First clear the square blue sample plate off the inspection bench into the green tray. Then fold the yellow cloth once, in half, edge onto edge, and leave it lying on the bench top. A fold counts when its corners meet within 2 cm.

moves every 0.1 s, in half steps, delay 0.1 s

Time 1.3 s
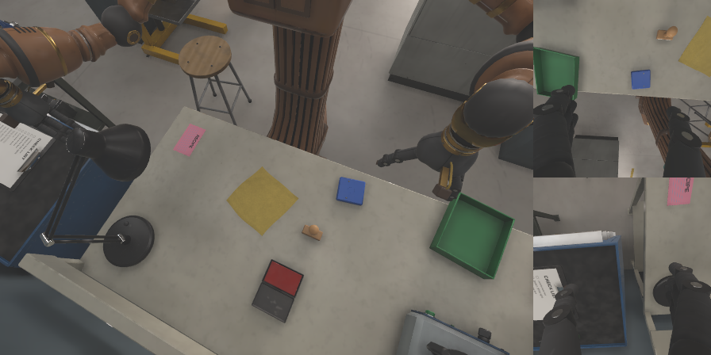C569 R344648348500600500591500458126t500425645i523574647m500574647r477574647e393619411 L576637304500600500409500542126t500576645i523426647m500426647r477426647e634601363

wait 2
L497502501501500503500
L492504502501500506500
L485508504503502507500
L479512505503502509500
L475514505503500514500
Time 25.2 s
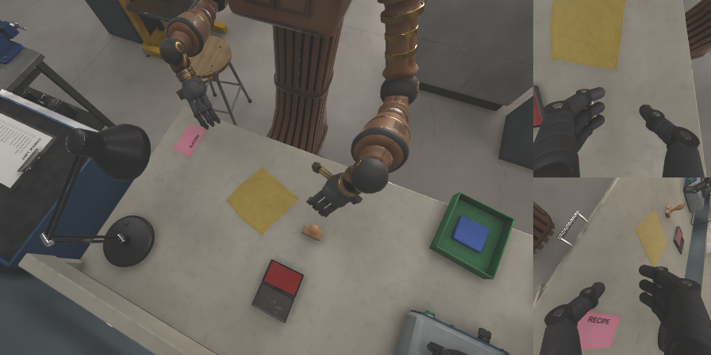C569 R445686380539569439506432427049t500466645i523533646m500533646r477533646e450654499 L526686307473596511564510576050t500534645i523467647m500467646r477467646e576655375

R570528533490522479500 L399520499503506509500
R568530531492520480500 L405524498503504509500
R562530530494520484500 L409528499502504508500
R550526526496518488500 L425530500500504507500
R539522524497514491500 L441528501501502506500
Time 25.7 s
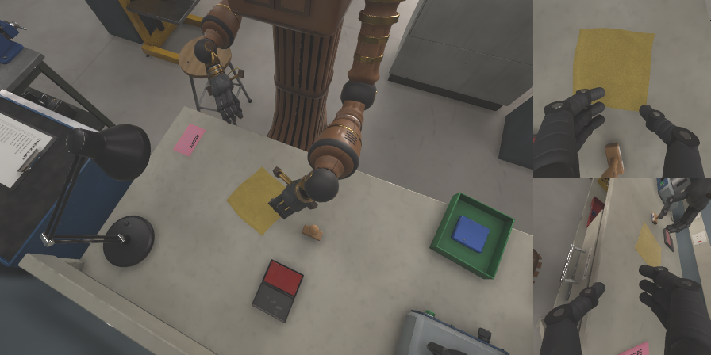C569 R464694388537557426479428434049t500466645i523533646m500533646r477533646e480645508 L499693307465592516567513573050t500534645i523467647m500467646r477467646e552656375

R531516518497510493500 L460524502
R521512512501508496500 L477518502501500503500
R511506505 L487508501
L497502501
R502500501
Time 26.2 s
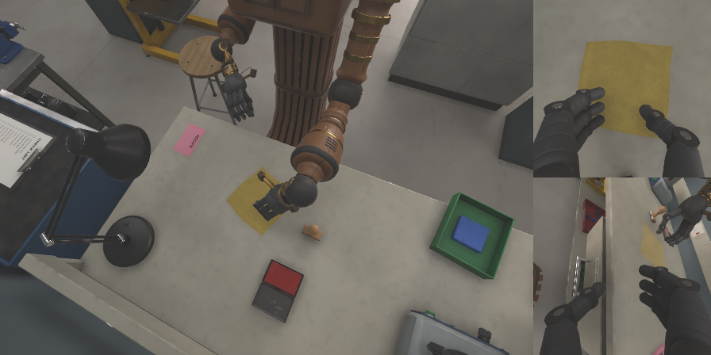C569 R469697392534555423471429436049t500466645i523533646m500533646r477533646e489640509 L491698308463591517567514573050t500534645i523467647m500467646r477467646e548656375

hold
L500500500
L500510500
L500522500
L500530500
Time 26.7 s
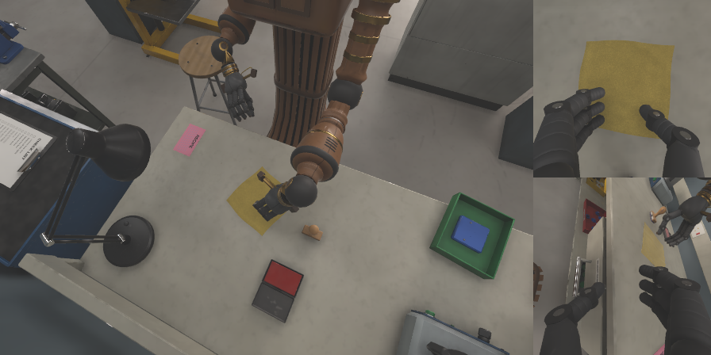C569 R470697392534555423471429436049t500466645i523533646m500533646r477533646e489640509 L491700308463591516567514573050t500534645i523467647m500467646r477467646e548656376

L500530500498502499500
L500524500
L500516500
L500508500
hold
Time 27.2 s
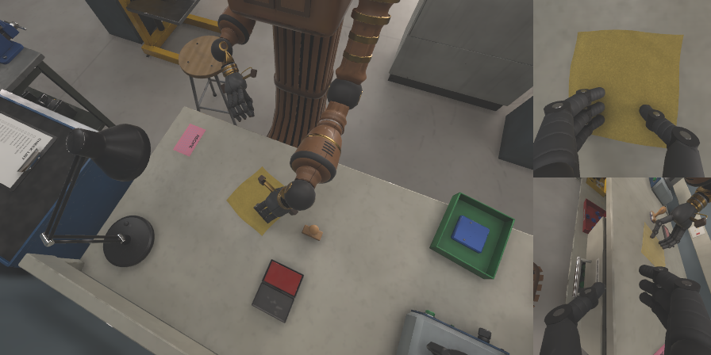C569 R470697392534555423471429436049t500466645i523533646m500533646r477533646e489640509 L491706307463592516568514572050t500534645i523467647m500467646r477467646e548656376

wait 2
L500504500
hold
L500506500t500501501
L501506503499500502500
L499506512501496503500
L499506523503494507500
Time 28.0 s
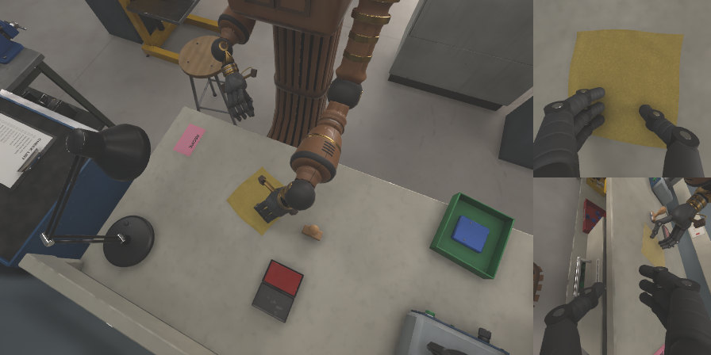C569 R470697392534555423471429436049t500466645i523533646m500533646r477533646e489640509 L491706308463591516567514573049t500533645i523467647m500467646r477467646e548656377

L498506539503490509500
L497506554504486512500
L499506567505484513500t500504501
L498506574506482516500t500505501
L496506577505480518500t500506501
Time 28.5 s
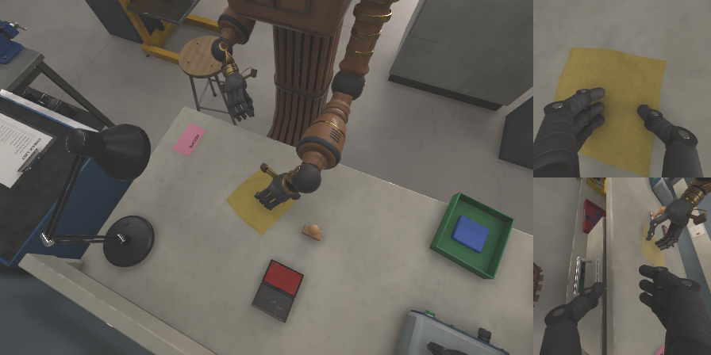C569 R470697392534555423471429436049t500466645i523533646m500533646r477533646e489640509 L490706320453587515557517581047t500532645i523467647m500467646r477467646e552660387

L495508579505478518500t500507501
L494508580505480518500
L495508579503482517500t500508501
L497506568502484516500
L498506557503488514500t500509501
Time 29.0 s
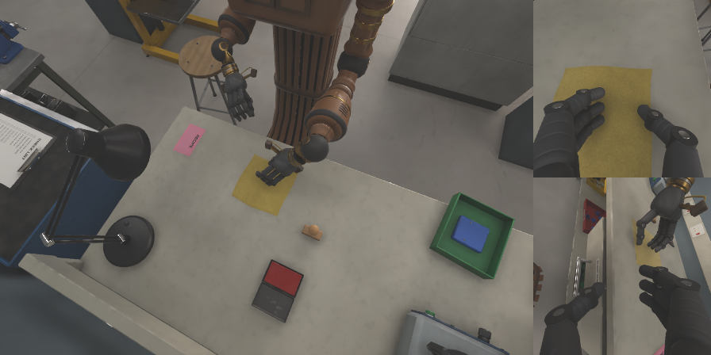C569 R470697392534555423471429436049t500466645i523533646m500533646r477533646e489640509 L488706340437578507538522590047t500532644i523467647m500467646r477467646e560664412

L496508541502494511500
L497506529500498507500t500509501
R498500499 L498506518
hold
hold
